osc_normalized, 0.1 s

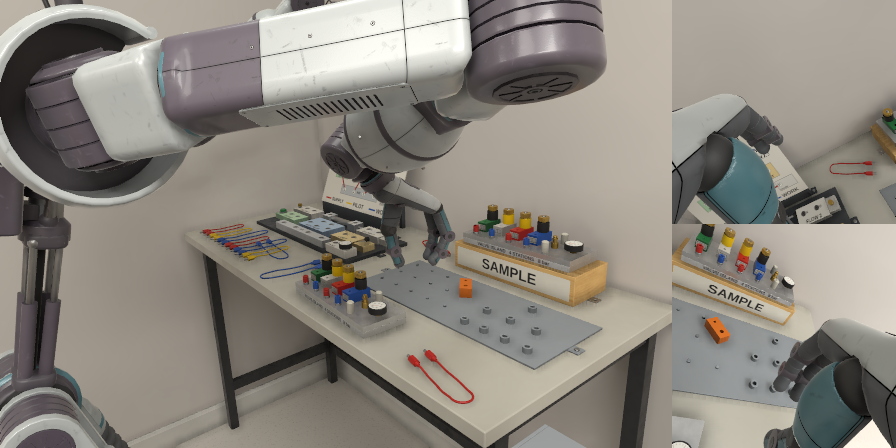R 538 -238 1027, 0 -2 -100, 90 -43 1, 43, tips 21 26 153, 34 89 154, 9 89 155. L 752 158 1326, 0 0 -100, -100 0 0, 119, tips 22 14 152, 30 -130 154, 6 -130 154. Camera -125 -869 1372, 58 76 -29, 78 -62 -7

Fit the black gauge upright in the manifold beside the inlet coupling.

[0.027, -0.109, 0.063, 0.009, 0.007, 0.082, 0.28, 0.000, 0.000, 0.000, 0.000, 0.000, 0.000, 0.000, 0.000, 0.000, 0.000, 0.001, 0.000, 0.000, 0.000, 0.000, -1.00, 0.000, 0.000, 0.000, 0.000, 0.000, 0.000, 0.000, 0.000, 0.000]
